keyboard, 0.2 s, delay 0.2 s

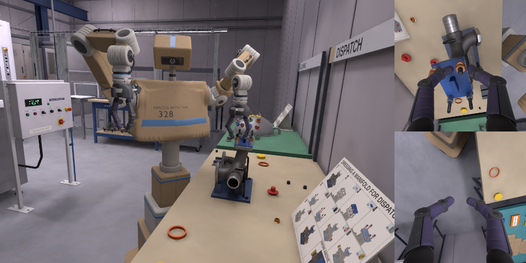R -254 171 818, 0 100 0, 84 0 -54, 24, tips 0 -20 145, 0 20 146. L 188 245 1030, 0 100 1, -88 0 47, 26, tips 0 22 146, 0 -21 147. Base. Camera 523, 1 22 98, 100 -4 0

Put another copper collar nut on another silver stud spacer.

R> z4 L> r11
